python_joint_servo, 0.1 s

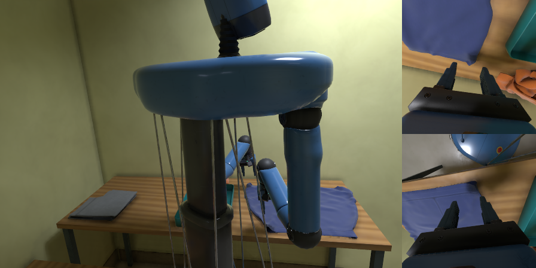R joints -53 -13 128 -8 -109 16, 269 -10 107, 16 0 -99, -56 82 -9, 50. L joints 7 8 106 -3 -98 26, 527 284 117, 26 8 -96, -55 83 -8, 55. Torso joints 708. Base. Camera -628 -534 746, 67 70 -25, 71 -70 -7
right.servo_j([-0.929, -0.234, 2.227, -0.134, -1.895, 0.274])
right.gripper.move(0.050)
left.servo_j([0.129, 0.136, 1.847, -0.046, -1.709, 0.449])
left.gripper.move(0.055)
torso.move(0.708)
base.move(0.000, 0.000, 0.000)

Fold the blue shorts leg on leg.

right.servo_j([-0.920, -0.230, 2.170, -0.119, -1.871, 0.274])
left.servo_j([0.132, 0.120, 1.802, -0.045, -1.648, 0.449])
